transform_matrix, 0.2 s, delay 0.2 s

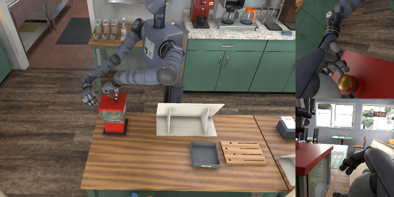R 545 55 983, -23 75 -62, 57 62 53, 41, tips 15 19 124, 24 75 125, 6 75 125, -10 40 66, -21 39 60. L 445 131 1076, -1 0 -100, -39 92 1, 42, tips 15 -18 125, 23 -76 126, 7 -75 125, -10 -40 66, -21 -39 60. Base. Camera 759 1207 2000, -35 -67 -65, -89 46 1
right matrix: -0.786 0.573 -0.232 0.545 0.233 0.623 0.747 0.055 0.573 0.533 -0.623 0.983; gripper: 0.041; thumb: 0.015 0.019 0.124; index: 0.024 0.075 0.125; middle: 0.006 0.075 0.125; ring: -0.010 0.040 0.066; little: -0.021 0.039 0.060
left matrix: -0.919 -0.395 -0.006 0.445 -0.395 0.919 0.004 0.131 0.004 0.006 -1.000 1.076; gripper: 0.042; thumb: 0.015 -0.018 0.125; index: 0.023 -0.076 0.126; middle: 0.007 -0.075 0.125; ring: -0.010 -0.040 0.066; little: -0.021 -0.039 0.060
base: 0.000 0.000 0.000

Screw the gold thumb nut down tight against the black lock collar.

right matrix: -0.786 0.573 -0.232 0.546 0.234 0.622 0.747 0.055 0.573 0.533 -0.623 0.983; thumb: 0.015 0.018 0.124
left matrix: -0.626 -0.780 -0.009 0.443 -0.780 0.626 0.001 0.131 0.005 0.008 -1.000 1.076; gripper: 0.043
